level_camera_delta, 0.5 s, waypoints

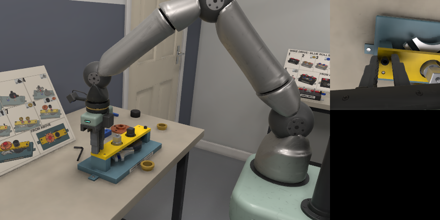R -173 413 791, 0 100 1, 28 -1 96, 21. Camera 1360, 3 33 94, 100 -8 0

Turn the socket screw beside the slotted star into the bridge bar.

R500500500500500500493
